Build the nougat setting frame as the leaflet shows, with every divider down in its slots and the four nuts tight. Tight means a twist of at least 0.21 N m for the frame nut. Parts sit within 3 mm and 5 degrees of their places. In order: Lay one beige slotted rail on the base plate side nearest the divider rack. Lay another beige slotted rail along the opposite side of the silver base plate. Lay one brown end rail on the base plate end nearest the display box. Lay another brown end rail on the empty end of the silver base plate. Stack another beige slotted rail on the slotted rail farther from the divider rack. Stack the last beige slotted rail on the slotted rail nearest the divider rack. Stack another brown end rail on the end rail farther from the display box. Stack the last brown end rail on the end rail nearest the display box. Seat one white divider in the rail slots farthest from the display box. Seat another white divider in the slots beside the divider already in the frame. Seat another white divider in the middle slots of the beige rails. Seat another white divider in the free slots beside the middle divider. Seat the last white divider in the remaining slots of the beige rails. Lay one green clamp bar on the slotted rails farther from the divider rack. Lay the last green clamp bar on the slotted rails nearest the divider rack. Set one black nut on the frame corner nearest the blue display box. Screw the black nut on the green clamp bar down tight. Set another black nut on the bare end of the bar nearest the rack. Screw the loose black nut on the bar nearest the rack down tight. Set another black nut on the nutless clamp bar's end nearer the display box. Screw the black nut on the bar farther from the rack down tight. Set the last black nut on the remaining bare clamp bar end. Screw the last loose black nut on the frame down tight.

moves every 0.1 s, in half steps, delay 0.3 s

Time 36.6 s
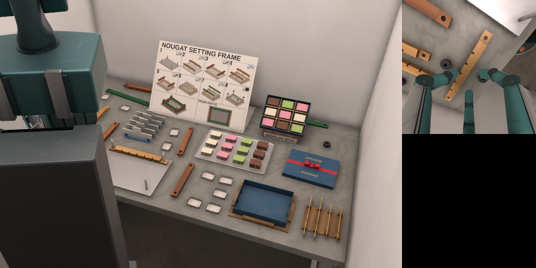C539 R372739524500600500462500407048t500468653i528516653m472516653e403695455

R500540500
R500544500
R500536500
R500526500
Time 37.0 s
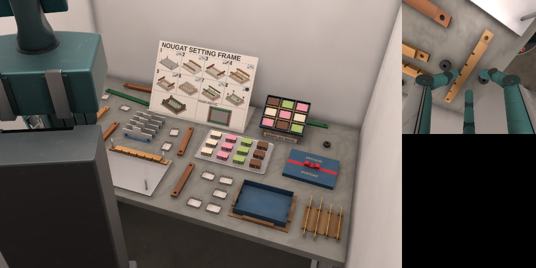C539 R372742524500600500462500407048t500468653i528516653m472516653e403695454

R500520500
R500516500
R500508500
R500502500500500502500
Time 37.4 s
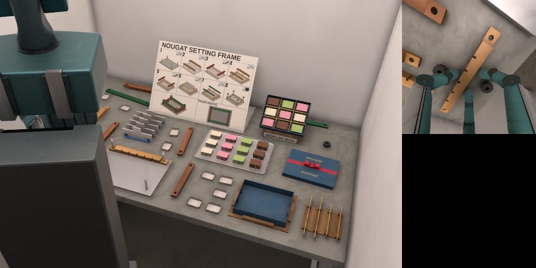C539 R372750524500600500462500407048t500468653i528516653m472516653e404696454

R500500500
hold
Rt500503500i497498500m503499500
Rt500509500i492496500m507496500
